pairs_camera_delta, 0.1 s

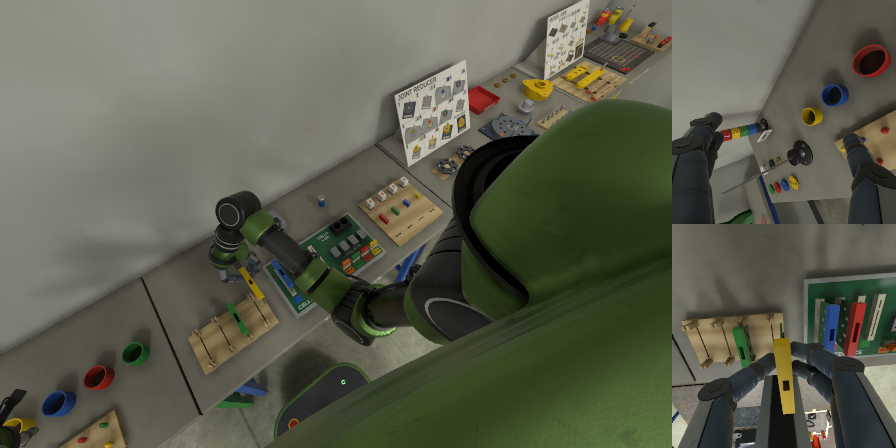R -248 137 792, 8 58 81, 78 -55 31, 10, tips 0 -14 144, 12 13 146, -12 13 146. L -673 389 556, -75 15 64, 60 57 57, 126, tips 0 75 145, 12 -74 147, -12 -74 147. Base. Head -37 57. Camera 927, 0 -54 -84

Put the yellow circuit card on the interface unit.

R: position x=+55 y=-44 z=+23 rotation rx=+0.0 ry=+1.4 rz=+0.3 grip=-10 thumb thumb_x=+0 thumb_y=+15 thumb_z=-7 index index_x=+0 index_y=-15 index_z=-6 middle middle_x=+0 middle_y=-14 middle_z=-6 | L: position x=+0 y=+0 z=+0 rotation rx=-0.1 ry=-0.1 rz=+0.0 | base forward=+0 left=+0 turn_left=+0.0 | head pan=+0.1 tilt=+0.0
